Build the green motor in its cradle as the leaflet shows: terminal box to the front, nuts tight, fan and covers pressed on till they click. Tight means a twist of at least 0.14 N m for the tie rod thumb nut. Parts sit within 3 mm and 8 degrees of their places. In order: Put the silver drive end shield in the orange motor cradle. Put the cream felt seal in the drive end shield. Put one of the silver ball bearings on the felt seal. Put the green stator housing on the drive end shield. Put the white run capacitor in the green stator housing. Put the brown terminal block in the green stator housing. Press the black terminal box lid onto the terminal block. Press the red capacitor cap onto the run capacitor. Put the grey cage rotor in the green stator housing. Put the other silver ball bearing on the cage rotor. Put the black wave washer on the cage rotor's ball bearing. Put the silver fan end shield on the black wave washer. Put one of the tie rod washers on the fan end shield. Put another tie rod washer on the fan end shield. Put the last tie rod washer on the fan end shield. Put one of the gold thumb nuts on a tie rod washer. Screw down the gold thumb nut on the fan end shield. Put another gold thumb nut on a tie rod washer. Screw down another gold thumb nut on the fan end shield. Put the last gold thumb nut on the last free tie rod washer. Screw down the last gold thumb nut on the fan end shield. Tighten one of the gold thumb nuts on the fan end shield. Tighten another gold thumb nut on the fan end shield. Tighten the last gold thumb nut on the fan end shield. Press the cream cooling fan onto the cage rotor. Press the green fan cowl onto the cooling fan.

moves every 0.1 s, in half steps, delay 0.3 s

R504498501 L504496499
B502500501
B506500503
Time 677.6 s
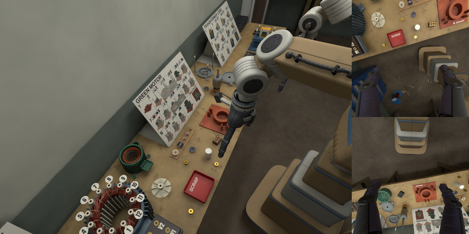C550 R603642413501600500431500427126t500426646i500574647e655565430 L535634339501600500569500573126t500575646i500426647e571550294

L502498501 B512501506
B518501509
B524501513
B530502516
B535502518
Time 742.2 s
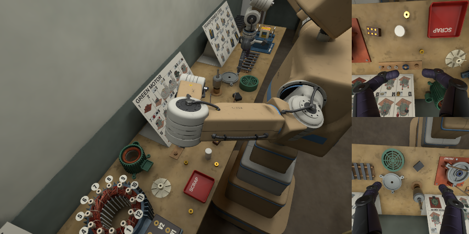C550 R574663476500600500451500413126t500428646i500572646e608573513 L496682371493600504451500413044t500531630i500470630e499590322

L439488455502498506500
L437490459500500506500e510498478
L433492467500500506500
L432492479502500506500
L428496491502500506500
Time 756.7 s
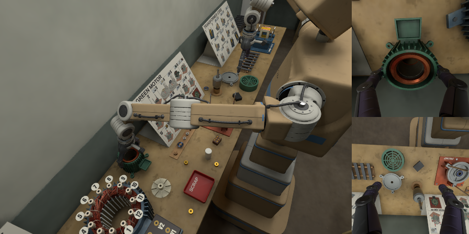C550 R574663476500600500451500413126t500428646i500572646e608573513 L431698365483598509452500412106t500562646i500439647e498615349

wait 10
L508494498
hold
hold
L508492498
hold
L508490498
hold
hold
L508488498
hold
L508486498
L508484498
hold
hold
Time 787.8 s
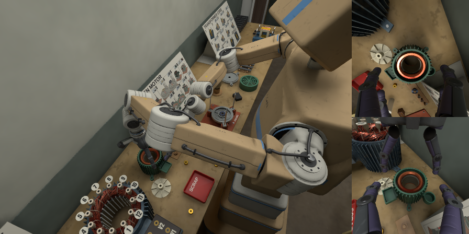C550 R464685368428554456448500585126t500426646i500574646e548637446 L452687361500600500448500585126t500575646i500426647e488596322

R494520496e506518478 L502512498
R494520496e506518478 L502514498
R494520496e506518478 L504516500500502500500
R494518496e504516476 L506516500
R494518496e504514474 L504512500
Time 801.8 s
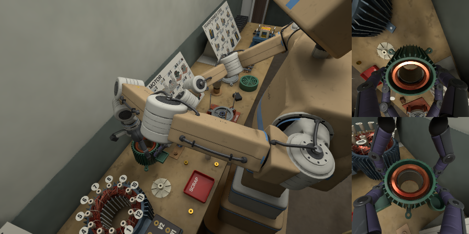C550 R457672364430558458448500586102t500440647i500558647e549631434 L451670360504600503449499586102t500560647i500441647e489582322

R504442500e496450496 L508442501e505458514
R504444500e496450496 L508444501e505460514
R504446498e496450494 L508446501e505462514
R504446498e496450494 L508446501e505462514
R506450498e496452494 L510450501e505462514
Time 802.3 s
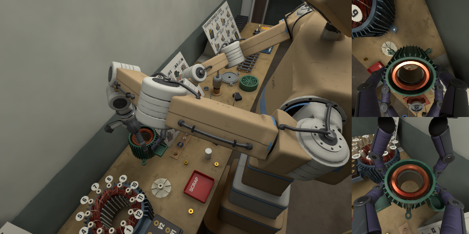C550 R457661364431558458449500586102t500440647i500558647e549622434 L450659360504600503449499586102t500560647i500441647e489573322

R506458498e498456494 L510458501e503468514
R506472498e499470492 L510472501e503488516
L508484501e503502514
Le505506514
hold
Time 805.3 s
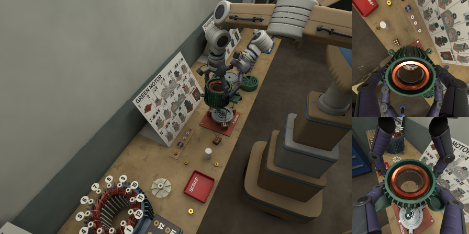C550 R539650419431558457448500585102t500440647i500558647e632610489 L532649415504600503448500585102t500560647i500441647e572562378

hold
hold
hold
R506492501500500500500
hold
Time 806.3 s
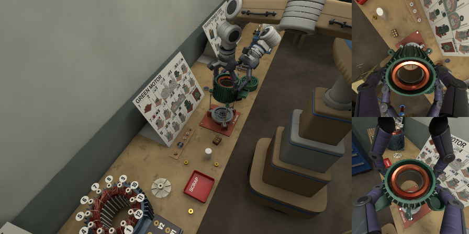C550 R547650424431559457448501585102t500440647i500558647e638610494 L540649420504600503448499585102t500559647i500441647e578562383

R508496505 L510494501
R507498507 L510498505
R507500509 L509500507
R505502510 L507502507
R505502508 L508502505
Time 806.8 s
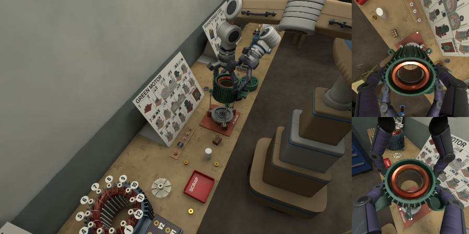C550 R547651424431559457448501585102t500440647i500558647e638610494 L540649420504600503448499585102t500559647i500441647e578563383

R505502508 L508502505
R507498509 L510500505
R507496507 L510498503
R506492504 L508494501
hold
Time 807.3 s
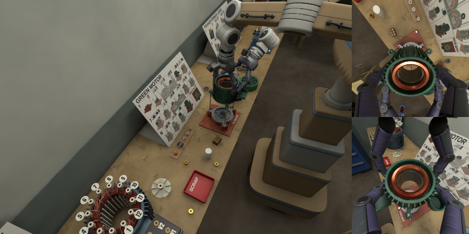C550 R547654426431559457448501585102t500440647i500558647e639611495 L539652422504600503448499585102t500559647i500441647e579565385

L508490499
hold
hold
R508490503 L510492499
R508492503500498502500 L512494499500498500500
R508494503 L512496499
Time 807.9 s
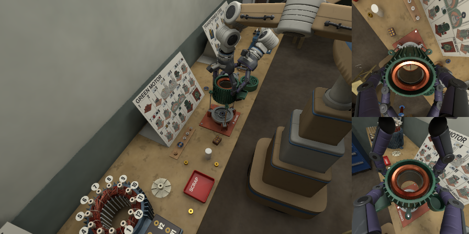C550 R547655427431559458448501585102t500440647i500558647e639612495 L539654423504600503448499585102t500559647i500441647e579566386

R508494501
L510494497
hold
hold
hold
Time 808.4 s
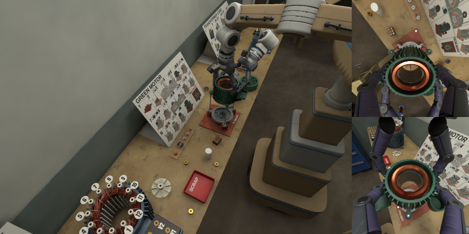C550 R547656427431559457447500585102t500440647i500558647e639612496 L540654423504600504447499585102t500559647i500441647e579566385

R506492502 L508494501
R506496502 L508498501
R506500501 L510500499
R506498501 L508498499
R506498501 L508498499
R506498501 L508498499
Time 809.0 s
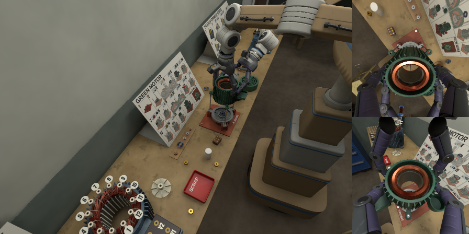C550 R547657427431559457447500585102t500440647i500558647e640613495 L540655423504600503447499585102t500559647i500441647e579567386

R508498501 L510498499
R508498501 L510498499
R506498501 L510498499
R506498501 L510498499
L508496499
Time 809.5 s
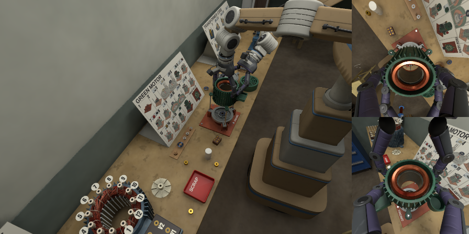C550 R547659427431559457447501585102t500440647i500558647e640614495 L540658423504600503447499585102t500559647i500441647e579569386

hold
hold
hold
R506494501 L508494499
R506506501e494506498 L508506499e505520514
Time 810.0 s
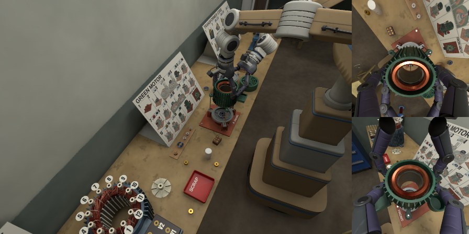C550 R547660427431559457447500585102t500440647i500558647e640614494 L540659423504600503447499585102t500559647i500441647e579570386

R506522501e494522499 L508522499e505534514
R506536502500498500500e494536498 L508538499e505548514
R506542502e497542494 L508542499e505552514
R506540501e498542496 L508540499e505552512
R506538501e496542496 L508538499e503550512
R506536501e496542498 L508536499e503548512
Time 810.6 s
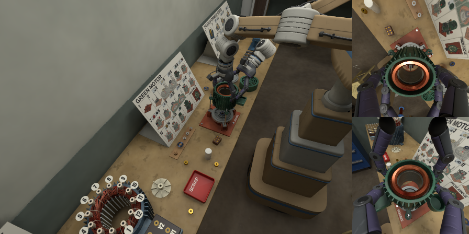C550 R547666427432559457447501585102t500440647i500558647e640619494 L540665423504600503447499585102t500559647i500441647e579575387

R506534502e496542498 L508534499e503548512
R506528502e496538500 L508528499e503544510
R506518501e494532503 L508518499e503534510
hold
hold
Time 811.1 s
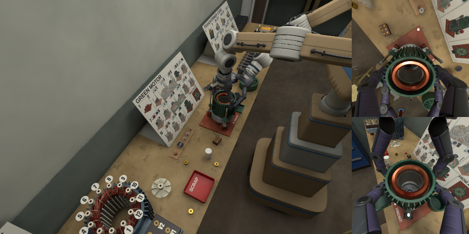C550 R547679427432559457447501585102t500440647i500558647e640631494 L540678423504600503447499585102t500559647i500441647e578587386

hold
Rt500540496i500439487
hold
hold
R506492501 L508494499
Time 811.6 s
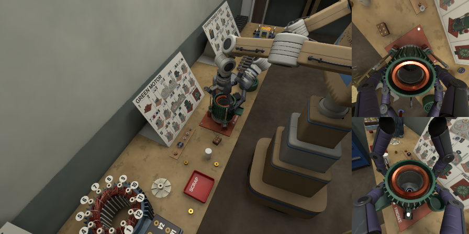C550 R547683427432559457447501585102t500440647i500558647e640636495 L540681423504600503447499585102t500559647i500441647e578591386

R506494501 L508496499500498500500
R506496501500498502500 L508498499
R506496502 L508498501
R506496502 L508498501
R504494500 L506496501
R504494500 L506496499
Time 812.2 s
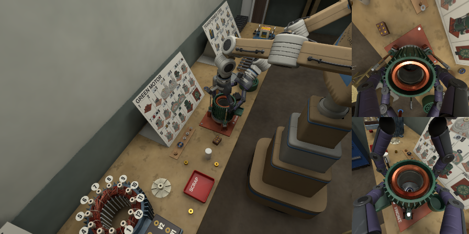C550 R547684427432559456446501584102t500440647i500559647e640636495 L540683423504600504447499585102t500559647i500441647e578592386

R504494500 L508496497
R506496501 L508498497
R506496501 L508496499
L508496501
R506494501
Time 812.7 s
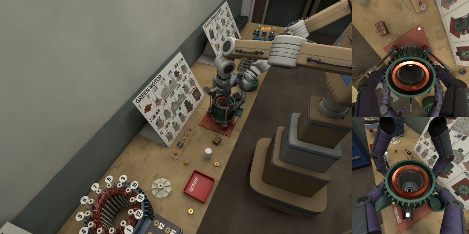C550 R547685427432559456446501584102t500440647i500558647e640637494 L540684423504600504447499584102t500559647i500441647e578593386

L508494499
R506494501
hold
hold
R506496501 L508496499
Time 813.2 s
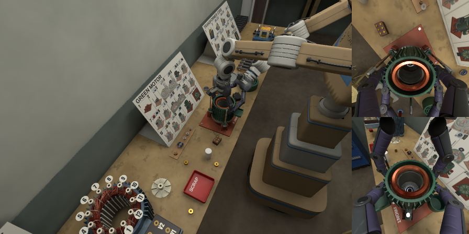C550 R547686427432558456446501584102t500440647i500559647e640637494 L540685423504600504446499584102t500559647i500441647e578593387

hold
R506498502 L508498499
R506500502 L508500499
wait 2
R504504500t500520501i500467499 L508508499t500480501i500532500
Rt500499500i500500501 Lt500499500i500500501
Rt500498500i500502500 Lt500502500i500498500
Rt500496500i500503500 L508506499498500500500t500504500i500497500
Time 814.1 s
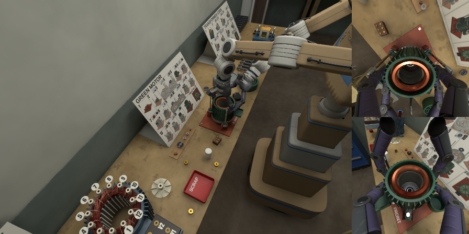C550 R547686427432558456446501584102t500440646i500559647e640637493 L540685423504600504446499584102t500559647i500441647e578594387

R506504502t500489499i500509500 L506504499t500511500i500491500
Rt500488500i500514500 Lt500515499i500487500
Ri500510500 Lt500510499i500491499
Lt500503500i500497500
Ri500499500
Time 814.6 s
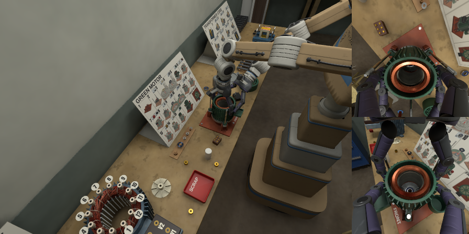C550 R547686427432558456446500584120t500431646i500568647e640637493 L540686423504600503446500584120t500569646i500432647e579595388

Lt500499501
Lt500499500
R504496502
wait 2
R511490507 L506484499
R527476516 L506464501
R538468525 L506448501
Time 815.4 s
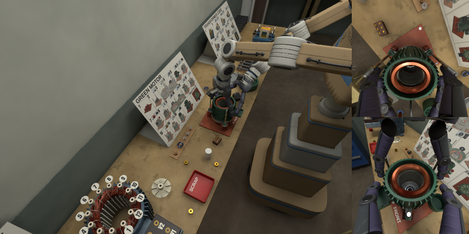C550 R547687427432558456446500584126t500425646i500574647e640637493 L540686423504600503446500584126t500575646i500426647e579595388

R542464528 L506444501
R540464527 L506444499
R538464525 L506446497
R530470521e516510525 L506458497
R517482511 L506476497
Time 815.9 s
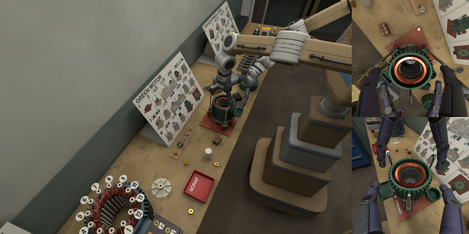C550 R554680432431558456446500584126t500425646i500574647e644640504 L540677423504600503446499584126t500575646i500426647e579587386

L504492496
R502498500
hold
hold
L506496501
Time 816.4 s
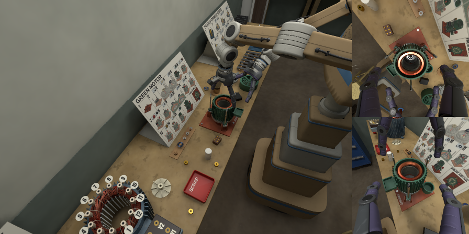C550 R559676435432558456446500584126t500425646i500574647e646641508 L540670423504600503446500584126t500575646i500426647e579584386

R506498501 L508496501
L508496501
R504498500
hold
hold
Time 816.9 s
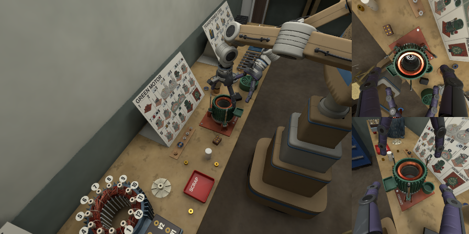C550 R559676435432558456446500584126t500425646i500574647e647642508 L540670423504600503446500584126t500575646i500426647e579584386

R507494507504494498500 L501494490500494502500t500488500i500512499
R513492513506486499500 L498490478500488502500
R518490522510476497500 L493486463498482502500t500489500i500510499
R524490528514468495500 L490484455498478502500t500493500i500511500
R527488532517466493500 L488482451498476502500t500494500i500512500
R529488535517466491500 L486482449498474502500t500495500i500512500
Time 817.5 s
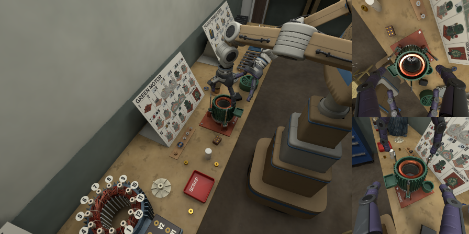C550 R561676438437561453439497579126t500425646i500574647e646639511 L539668419502600503440499580108t500563646i500438647e578583382

R529484535517464491500 L486482449498474502500t500494500i500511500
R527486534517464493500 L488484449498474502500t500493500i500512500
R527486534517466493500 L488490451496474502500t500492500i500510500
R527486534519466494500 L488494449496474502500t500492500i500505500
R527484532519464492500 L490500451498474502500t500492500i500503500
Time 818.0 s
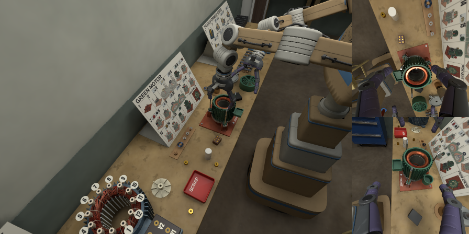C550 R568674446456571446418491556126t500425646i500574647e642629517 L534665406500600502424499565080t500552646i500456647e576580372

R528486530517464491500 L490506451500472500500t500492500
R528486530517464491500 L492512449500470500500t500501500i500507500
R527488532517466493500e479440492 L494514449500472500500t500489498i500522495
R527488532517466493500e481434490 L494516449500474500500t500495499i500507499
R527488532517466493500e481434482 L492516447500472500500t500498500i500493501
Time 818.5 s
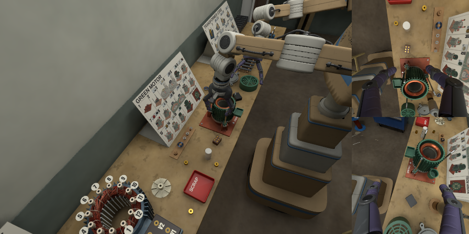C550 R575671454477582447404490526126t500425646i500574647e637617518 L530666393500600500410500543062t500542646i500463647e575582364

R528488528517466493500e482438472 L490516449500472502500
R528488528517466493500e483440466 L490516451498472502500
R530488531517466493500e485442465 L492516451498472500500
R530488531517466493500e487448459 L492512451500472500500
R526490526516466495500e485454459 L492512455500476502500
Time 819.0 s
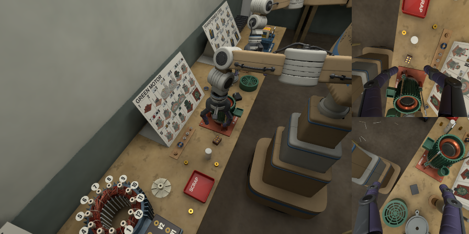C550 R582669461495589455400493498126t500425646i500574647e634604516 L527671381499600500403499522058t500538646i500464647e574585357

R522494522514466499500e491462459 L493512461500478502500
R515496515510464503500e491470463 L496506474500484500500
R511500509507464507500e495482465 L498500482500488500500
R509504507505464508500 L503502490
R508500505505464508500 L504496498500498502500
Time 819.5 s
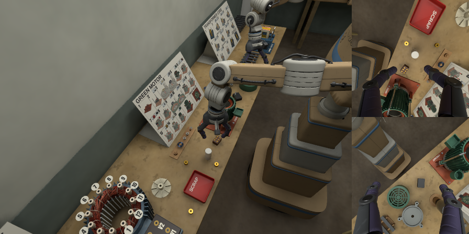C550 R587668468510594469407498464126t500425646i500574647e631590507 L523675369500600500400500499060t500539646i500462647e574589353

R508502503505464506500
R508502501505464506500
R508504503503462508500
R508502503503462508500
R508502505505464508500
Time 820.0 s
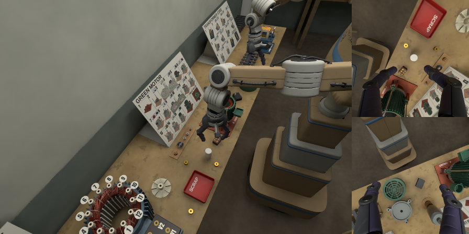C550 R588669470513597477424495435126t500425646i500574647e630588502 L523675367499600500400499496060t500539646i500462647e574590353

R508500505505462508500
R508502503505464508500
R508502503505464508500
R508502505505464508500
R508500505503462508500
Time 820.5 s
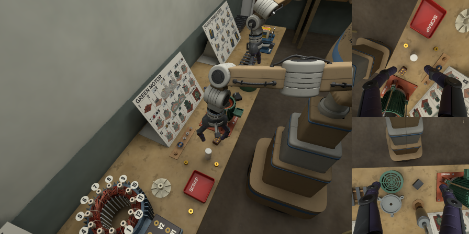C550 R588670471513598484448493415126t500425646i500574647e630586500 L523675368499600500400499496060t500539646i500462647e574590353

R508500505503464508500
R508502505503464508500
R508502505505464508500
R508502505505462508500
R506502502505462508500
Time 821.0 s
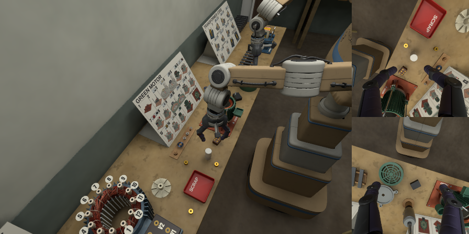C550 R589671472509599493482494402126t500425646i500574647e630583500 L523675367499600500400499496060t500539646i500462647e574590353

R508502505505464508500
R506500504503468508500
R508500503503472506500
R506500502502478504500e502490494
R506500502502484502500
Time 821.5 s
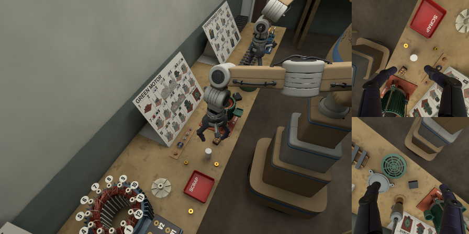C550 R589672473503600499512499401126t500425646i500574647e631581500 L523675367499600500400499496060t500539646i500462647e574590353

hold
hold
hold
hold
hold
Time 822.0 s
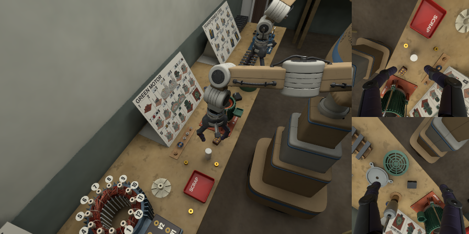C550 R590673474501600501527501404126t500425646i500574647e632578500 L523675367499600500400499496060t500539646i500462647e574590353

L508496503
R504498502
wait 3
R506496502
L508496501
R508498503 L510496501 B501501500
R510498503 L514496501 B502502499
R510498503 L514498503 B503503499
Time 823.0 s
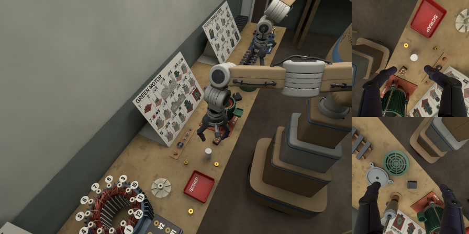C550 R590673474501600501527501404126t500425646i500574647e632578501 L523675368499600500400499496060t500539646i500462647e574590353

R512498503 L516498503 B503504499
R514498505 L518496503 B504505499
R516496505500498502500 L520496504500498500500 B505505498
R518496505 L522496504 B506506498
R519498508 L524496504 B506507498
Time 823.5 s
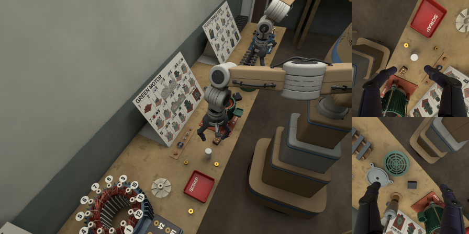C550 R590673474501600501526501403126t500425646i500574647e630578502 L523675368499600500400499496060t500539646i500462647e572589348

R521498508 L524496504 B506508498
R521498508 L528496504 B507509498
R523498508500498500500 L530498506500498500500 B508509498
R523498508 L528498506 B509509497
R525496510 L529496508 B509510497
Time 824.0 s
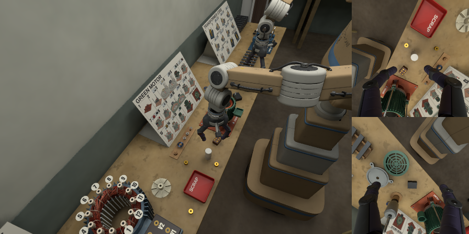C550 R590673474500600501526501404126t500425646i500574647e629577504 L523675368499600500400499496060t500539646i500462647e569588343

R525498510 L532496506 B509510497
R529498510500498498500 L534496506500498500500 B510511497
R529498510 L534496506 B510512497
R529498510 L534498508 B510512497
R531498510500498500500 L536498506 B511512497
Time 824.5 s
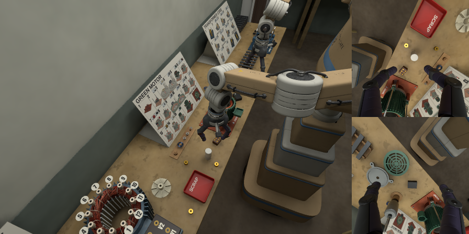C550 R590673474500600501526501404126t500425646i500574647e624576507 L523675368499600500400499496060t500539646i500462647e562588335

R531496512 L538496506500498498500 B511513496
R531498512 L538496508 B512513496
R531498512 L538498508 B512513497
R533498514500498500500 L540496510 B512513497
R531496512 L540496508500498500500 B512514496
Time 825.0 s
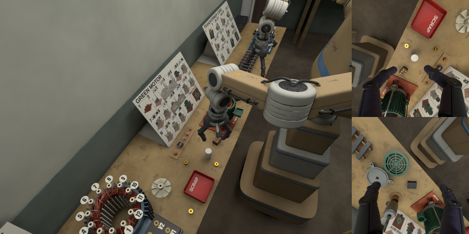C550 R590673474500600501527501404126t500425646i500574647e621575509 L524675368499600500400499496060t500539646i500462647e556588329

R532496509500498500500 L538496506 B512514496
R534498511 L538498508 B512514496
R534498511 L538498508500498498500 B512513496
R534498513500498500500 L538496509 B512513496
R532498513 L538496509 B511513497
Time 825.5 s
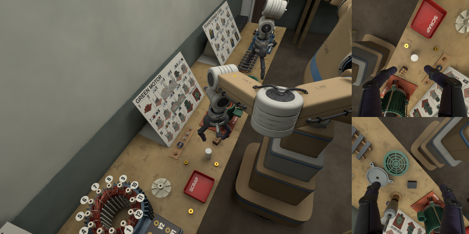C550 R590673473500600501527501404126t500425646i500574647e616574511 L523675367499600500400499496060t500539646i500462647e546589323

R532498511500498498500 L538496507500498500500 B511513497
R532498509 L538498505 B511513496
R532498509500498500500 L536498507 B512513496
R530498511 L534498509 B511512497
R528498511 L534496509500498498500 B510512497
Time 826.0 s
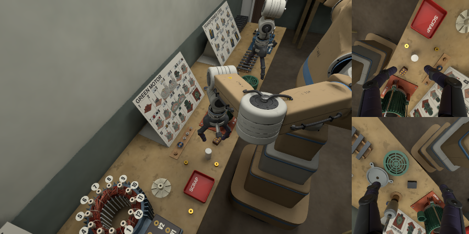C550 R590673474500600501527501404126t500425646i500574647e613574512 L524675367499600500400499496060t500539646i500462647e539589320

R528498511e512494510 L534496507 B510512497
R528498508500498500500e510494510 L534496507 B510511497
R526498508 L530496506 B510511497
R526498510 L530496508500498500500 B509511497
R526500508500498498500 L528498506 B509510497
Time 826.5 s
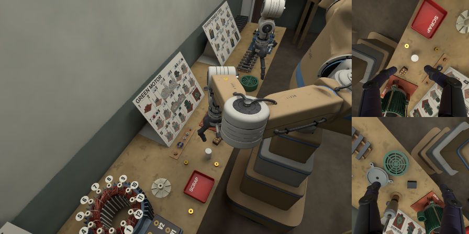C550 R590673473500600501526501404126t500425646i500574647e609573513 L524675367499600500400499496060t500539646i500462647e528589318

R524498506 L526498504 B508509498
R522498508 L526496504 B508508498
R520498508 L524498504 B507508498
R518498506 L522498504 B506507498
R516498504 L520498504 B505507498
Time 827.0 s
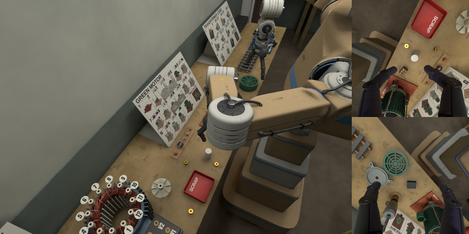C550 R590673473500600501527501404126t500425646i500574647e607573514 L523675367499600500400499496060t500539646i500462647e522589318

R516498504 L518496504500498500500 B505506498
R514498504500498500500 L516496504 B505505498
R512498504 L512496502 B504504499
R510498504 L512498502 B503503499
R508498502 L510498502 B502502499
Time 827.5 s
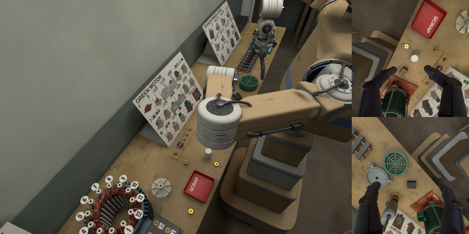C550 R590673473501600501526501404126t500425646i500574647e605573514 L523675367499600500400499496060t500539646i500462647e515589319

L508496502 B501502500
R506498500
hold
hold
R502498502
